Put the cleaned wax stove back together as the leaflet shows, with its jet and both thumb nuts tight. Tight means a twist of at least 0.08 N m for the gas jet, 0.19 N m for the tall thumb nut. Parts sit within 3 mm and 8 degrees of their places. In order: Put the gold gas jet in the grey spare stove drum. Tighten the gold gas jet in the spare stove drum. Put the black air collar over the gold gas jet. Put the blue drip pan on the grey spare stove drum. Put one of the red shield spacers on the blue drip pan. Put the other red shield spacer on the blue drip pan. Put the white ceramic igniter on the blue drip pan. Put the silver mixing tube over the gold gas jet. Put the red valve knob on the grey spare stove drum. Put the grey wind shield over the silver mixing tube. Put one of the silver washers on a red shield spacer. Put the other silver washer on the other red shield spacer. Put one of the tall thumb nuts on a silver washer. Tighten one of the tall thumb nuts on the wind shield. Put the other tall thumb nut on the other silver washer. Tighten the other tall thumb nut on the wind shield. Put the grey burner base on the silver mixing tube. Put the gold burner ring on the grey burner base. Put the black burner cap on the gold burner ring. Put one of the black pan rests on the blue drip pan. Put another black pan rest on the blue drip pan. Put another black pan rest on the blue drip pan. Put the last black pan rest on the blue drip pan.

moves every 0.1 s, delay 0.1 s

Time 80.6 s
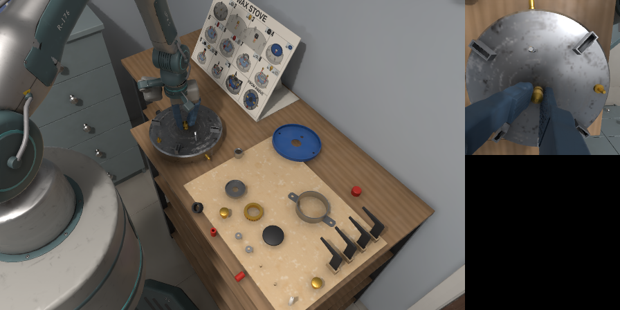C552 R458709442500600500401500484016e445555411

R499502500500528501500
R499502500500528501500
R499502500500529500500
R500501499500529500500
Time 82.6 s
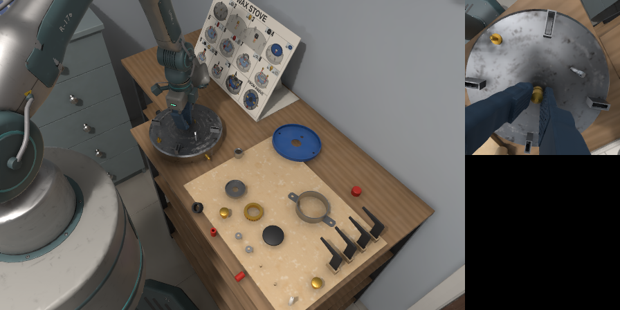C552 R460709444500600500538500593016e447556411

R500502497500529500500
R500502497500529500500
R500502497500529500500
R500502497500529500500
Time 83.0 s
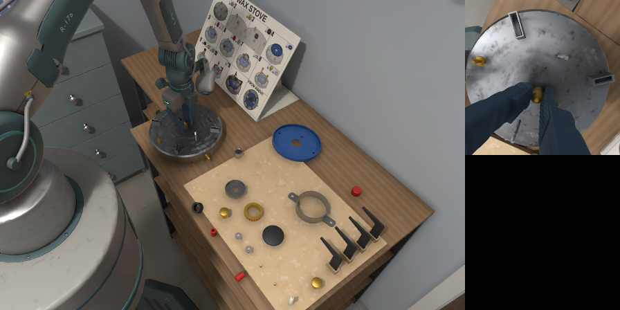C552 R461709443500600500573500569016e447556410

R500502497500529500500
R500502497500529500500
R499502497500528500500
R499502497500528500500
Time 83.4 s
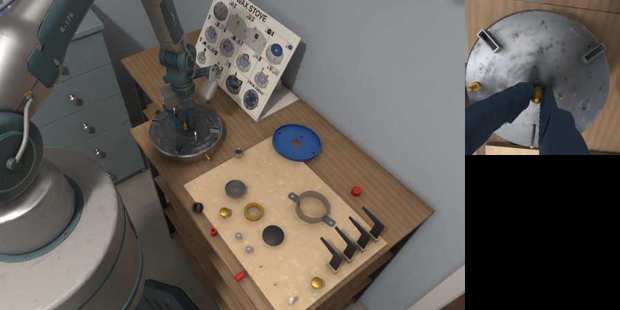C552 R462709442500600500594500533016e448556410

R499502497500528500500
R499502498500526500500
R499502498500521500500
R499502499500515500500
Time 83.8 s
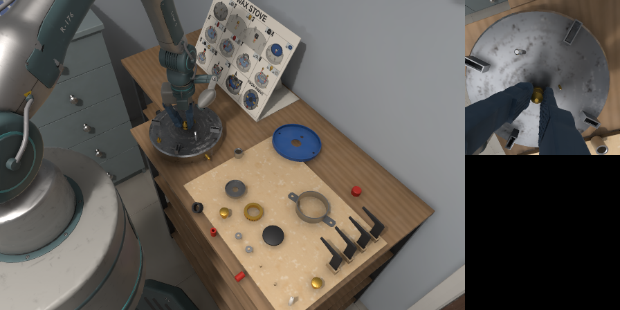C552 R462709442500600500600500496016e448555410

R499502499500508500500
hold
hold
R499501499
R499500499500500499514
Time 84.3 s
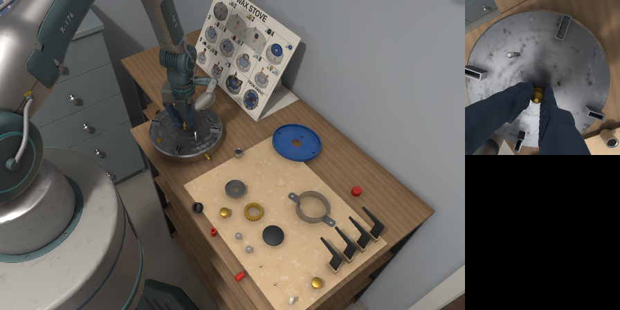C552 R462709441499600500599501490016e448555410

R499500499500500499506
hold
R499500498
hold
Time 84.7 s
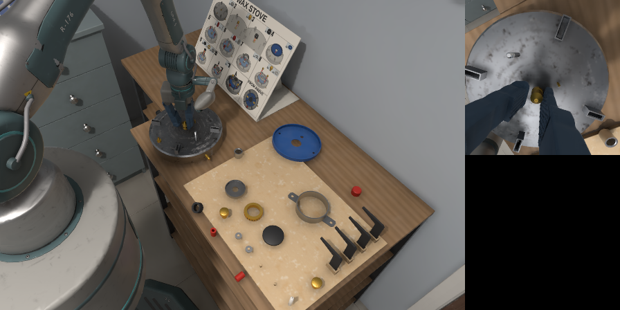C552 R462709442500600500599500490022e448555410

R500499498
hold
R501500499500496500500
R501499499500491500500
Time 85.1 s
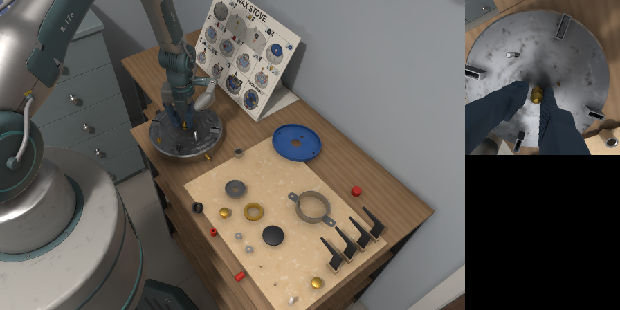C552 R462709441500600500600500492022e448556410

R500499500500485500500
R499499501500480500500
R499499501500477500500
R500498501500477500500
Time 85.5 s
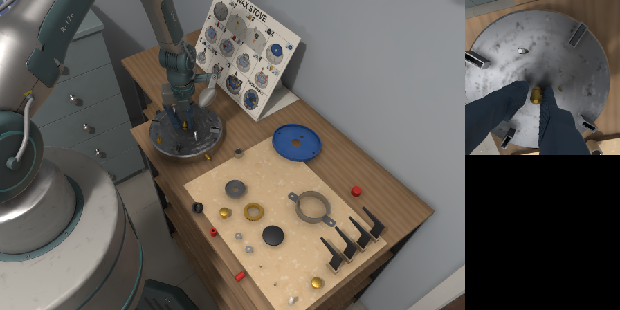C552 R462709442500600500598500520022e448556410

R500498501500477500500
R499499501500476500500
R499499500500476500500
R499499500501476500500
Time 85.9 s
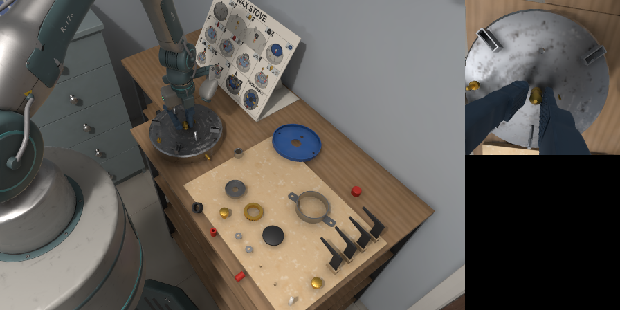C552 R461709443500600500585500553022e448556411

R499499500501477500500
R498499500500477500500
R498498500500477500500
R498498500500476500500
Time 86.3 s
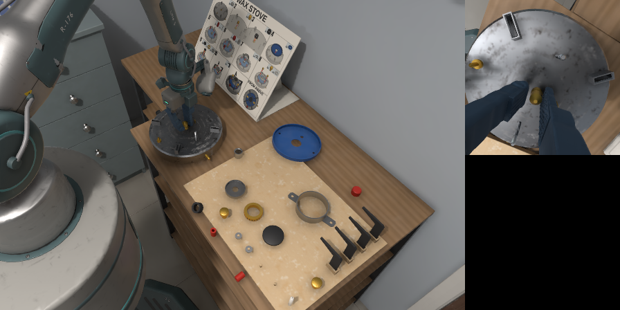C552 R461709444500600500561500579022e447556411

R499498500500476500500
R498499500500477500500
R498499499500477500500
R498499499500476500500
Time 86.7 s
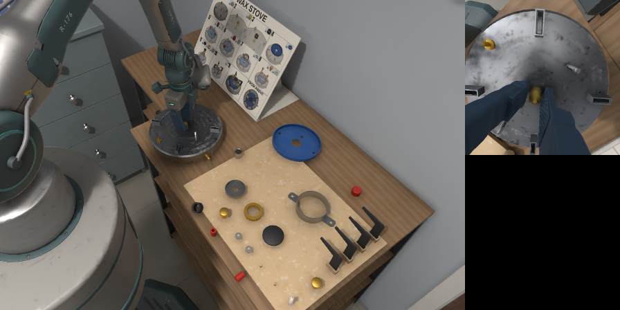C552 R460709444500600500530500596022e447556411

R498499499500476500500
R498499499500477500500
R497498499500477500500
R497498499501476501500
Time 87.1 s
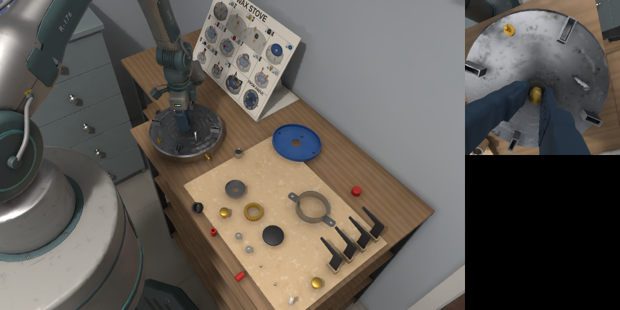C552 R459709444500600500494500600022e446556411

R498498498501476501500
R499499498500477500500
R498499498500477500500
R498499498500477500500
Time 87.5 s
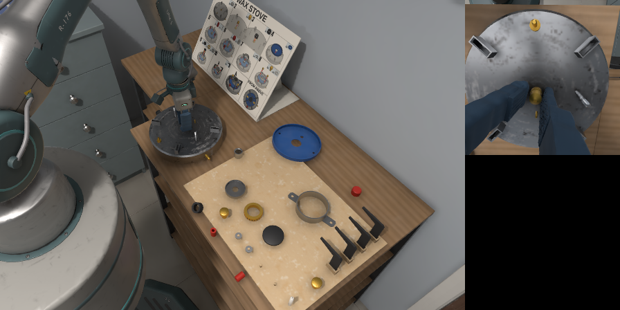C552 R458709444500600500459500591022e446556411

R498499498500476500500
R498499498500476500500
R498499497500477500500
R499499497501477500500
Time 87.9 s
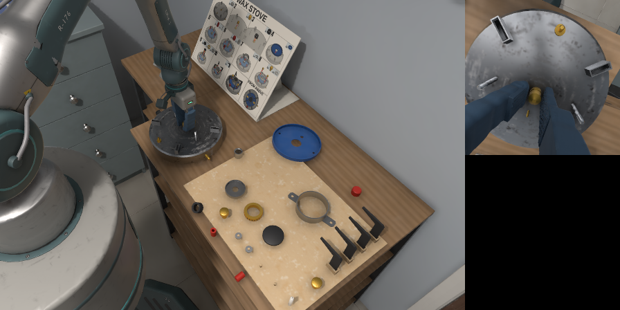C552 R458710443500600500430500571022e445556411

R499499497501476500500
R499499497500477500500
R499498497500478500500
R499498497500479500500
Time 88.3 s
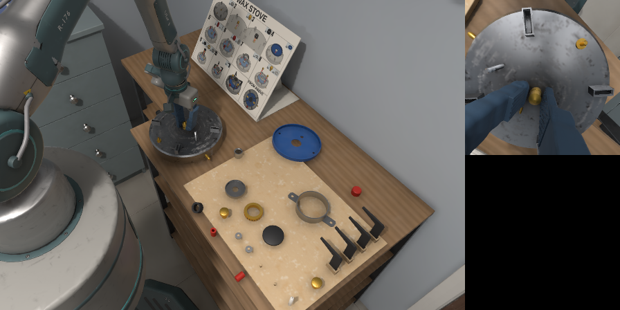C552 R457710443500600500410500543022e445556411

R499498497500483500500
R499499498500488500500
R500500499500494500500
R500501499500498500500
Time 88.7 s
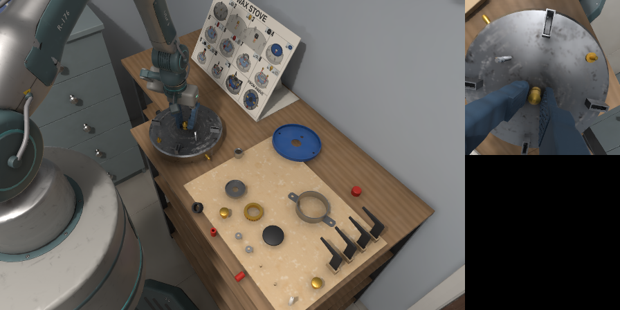C552 R457710442500600500403500525022e445556411

hold
R500500498
R500500498500500500496
hold
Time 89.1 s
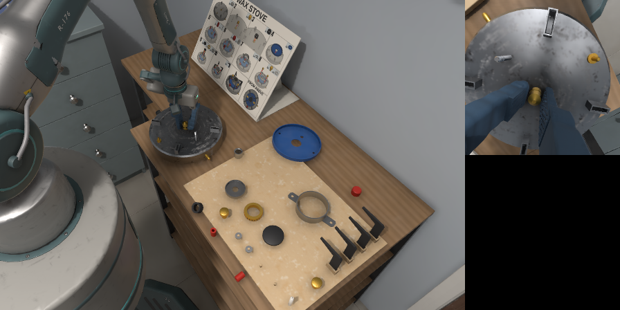C552 R457710442500600500403500524022e445556412

R500499499500500500490
R501498499
hold
hold
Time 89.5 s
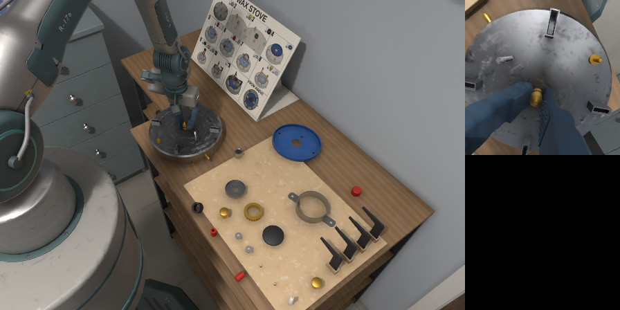C552 R457711442500600500403500524017e446556411

hold
R501498499500500500505
hold
hold
hold
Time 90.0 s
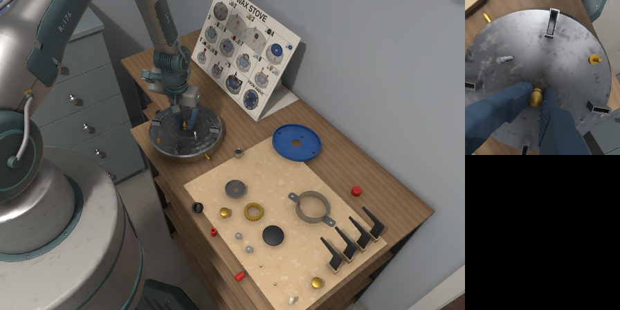C552 R457711442499600500403499524017e446556411

hold
R500498499501500499514
R500498499501500499504
R500498498500500502500
R499498498501500508500
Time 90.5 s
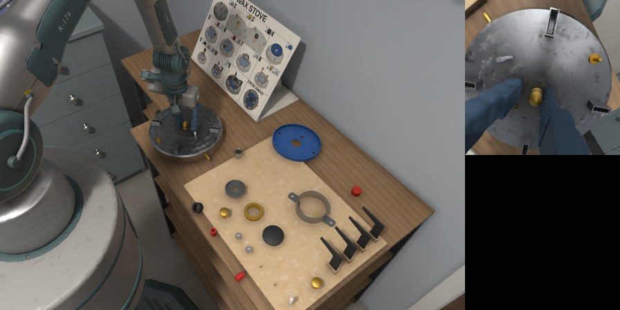C552 R457710442499600500403499524024e446556411

R498498499503500509500
R500498500502500505497
hold
R500498499
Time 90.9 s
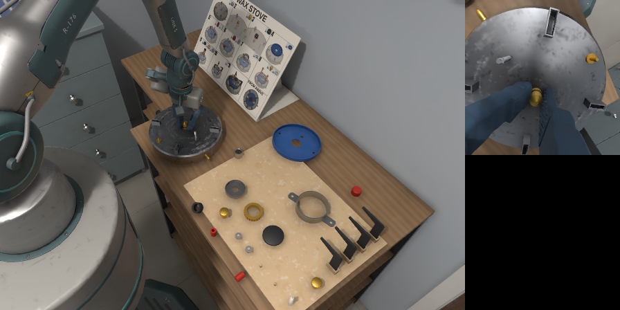C552 R457710442490599502404490524018e450557410

hold
R500498498501500500494
R500499498
hold
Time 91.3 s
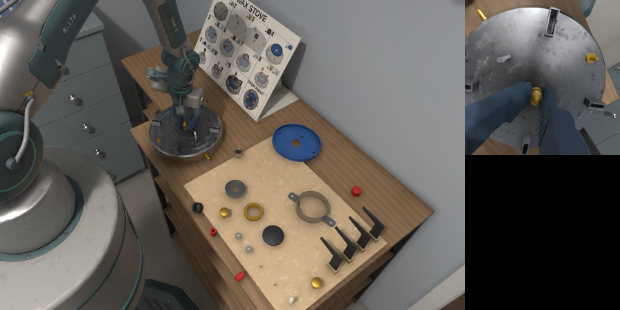C552 R457710442490599503404490524017e450556410

hold
hold
R500499499500504500500
R500499499500508500500
R500499500500512500500
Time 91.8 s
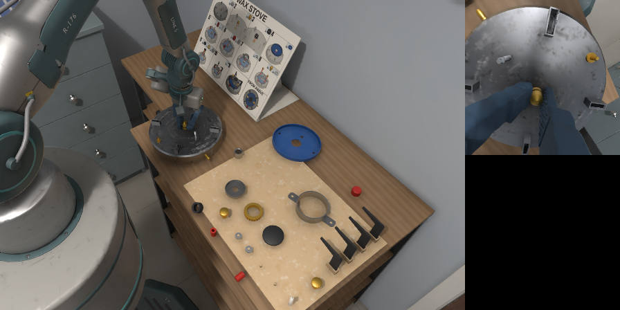C552 R457710443491599503405490528016e450556410

R500499500500515500500
R500499500500517500500
R501499500500518501500
R500499500500519501500
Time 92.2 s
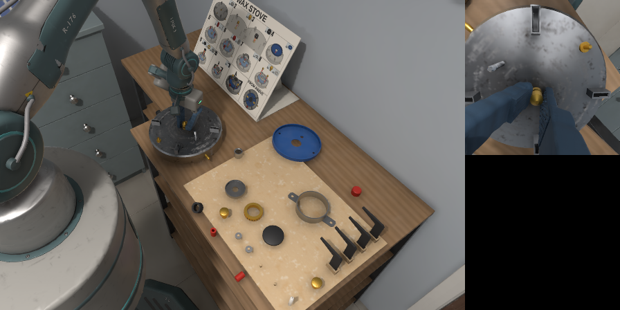C552 R457710443492600505413490549016e450556410

R500499500500519500500
R500499500501519500500
R501499500501519500500
R501499500500518500500
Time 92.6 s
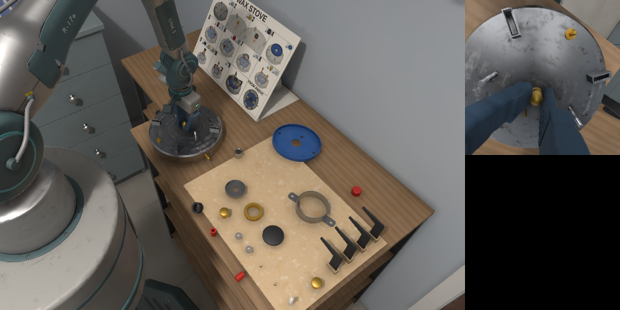C552 R458710444493599508431490572016e449556410

R501499499500518500500
R501499499500519500500
R500499499500519500500
R500499499501518500500
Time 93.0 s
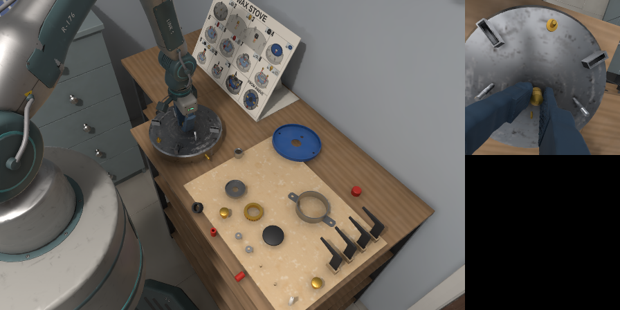C552 R458710444496600509454490588016e449555410

R500499500501518500500
R501499499500519500500
R501499499500519500500
R501499499500519500500
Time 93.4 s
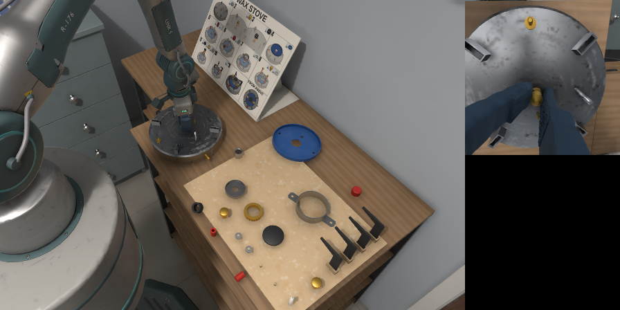C552 R459710444499599510480490597016e448555410

R501499499501518500500
R502499499501518500500
R502499499500519500500
R502499499500519500500
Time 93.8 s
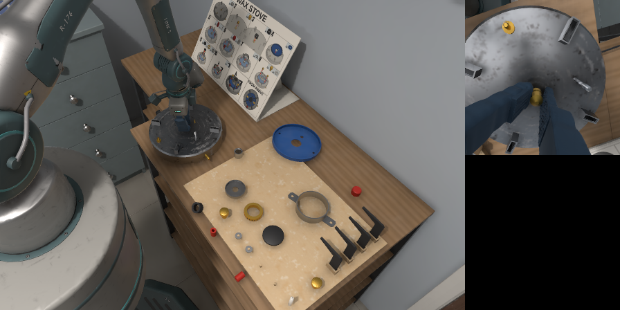C552 R459710444501599510508490599016e447555410

R502499499501519500500
R501499499501519500500
R501500499500519500500
R501500499500519500500
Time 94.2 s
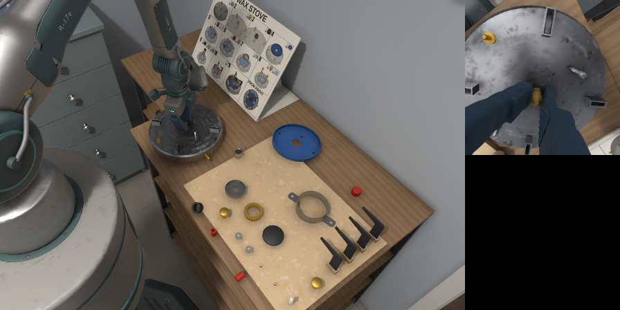C552 R460710444504599510535490593016e446555411

R501499498501519500500
R501499498501519500500
R501499498500519500500
R501500498500519500500
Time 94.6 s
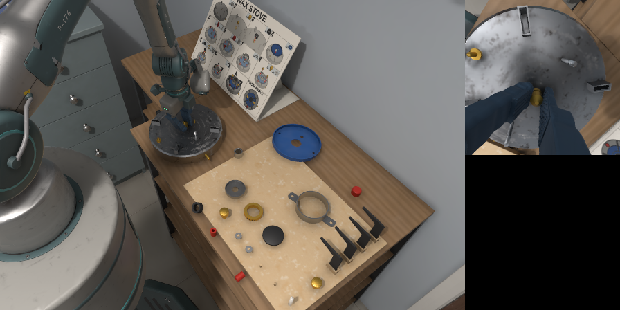C552 R461710444506599508560490579016e446555411

R501500498500519500500
R500500498500519500500
R500500498501519500500
R500500497501519500500
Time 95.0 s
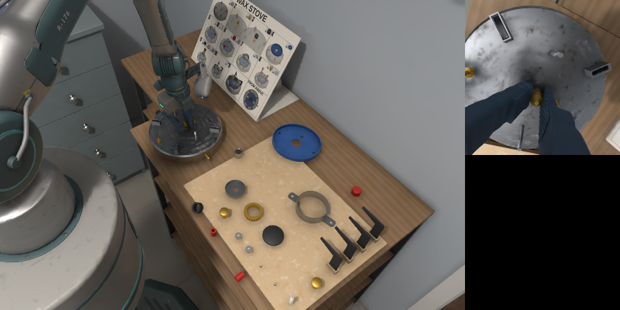C552 R461710443508599506580490560016e445555411

R500500497500519500500
R500500497500519500500
R500499497500519500500
R501499497500518500500
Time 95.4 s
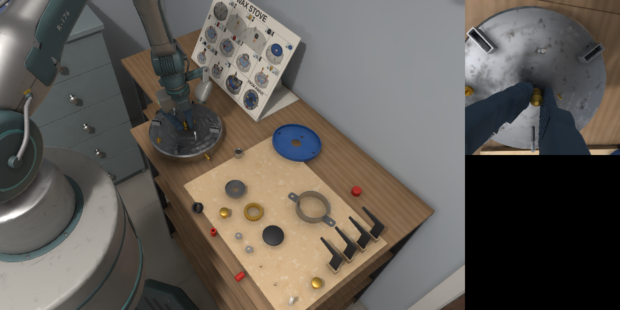C552 R462710443510599504593490535016e444556412

R501499497500518501500
R501499498500518502500
R501499499500513502500
hold
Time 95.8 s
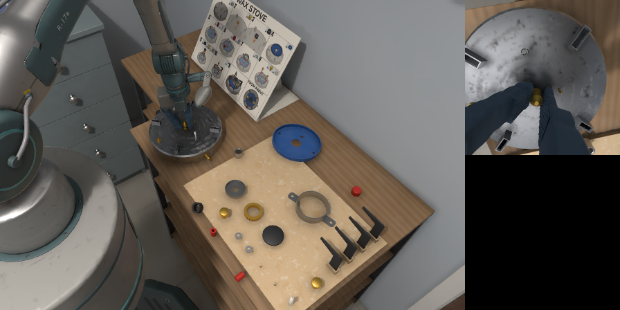C552 R462710442508600501599492509016e445556412

hold
R501499500500500500500
hold
hold
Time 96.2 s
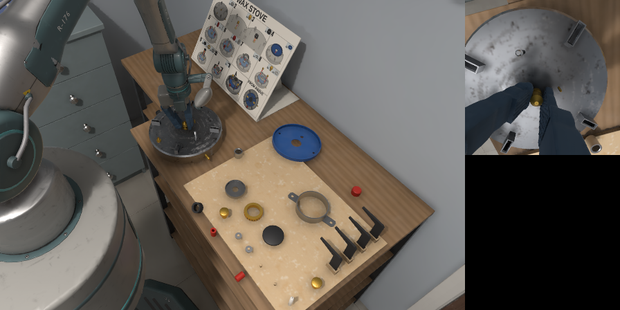C552 R462710442507600500600493507016e445556412

R501499500501500500514
R501499500501500500506
hold
hold
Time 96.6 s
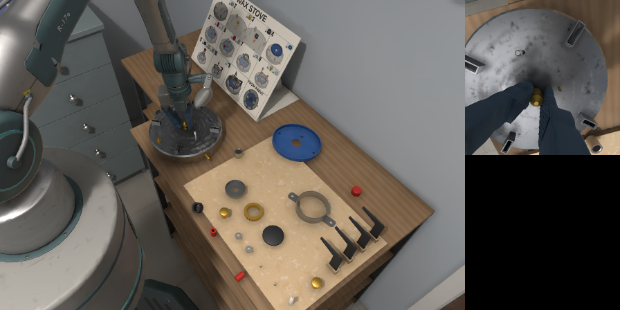C552 R462710442507600501600493506022e446556411

R500498498500499500500
R501497498500497499500
R502496498501496499500
R501497499501494499500
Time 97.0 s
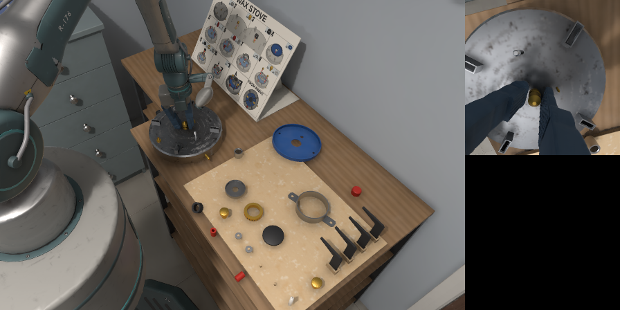C552 R462710442508600501599492509022e446556411

R501497499500491498500
R499498500500488498500
R499498500501485498500
R500499500501482499500
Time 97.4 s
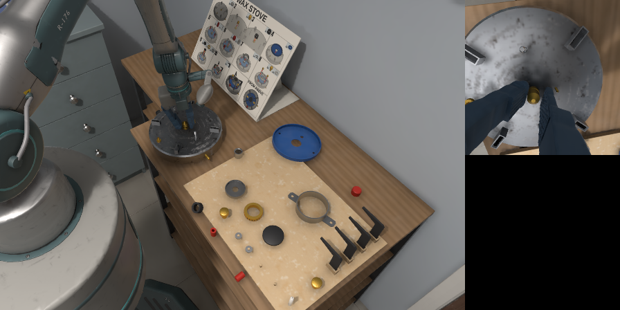C552 R462709443510599503597490524022e445555411

R500499500500481500500
R499499500500481500500
R498499500500481500500
R498499499500481500500
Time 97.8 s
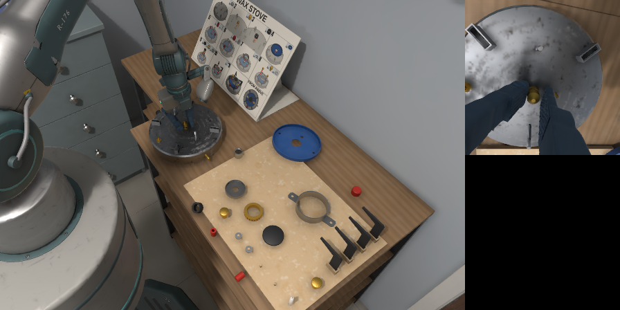C552 R462709443509599505586489550022e445555411

R499499499501481500500
R499498500501481500500
R498498500500481500500
R498498500500481500500
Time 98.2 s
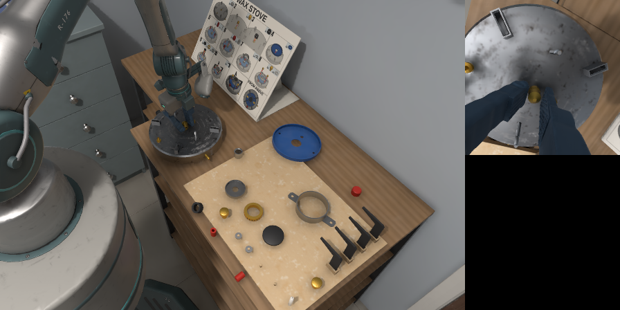C552 R462709444507599508568489573022e446555411

R498499500500481500500
R498499500500481500500
R497499500500481500500
R498498499501481500500
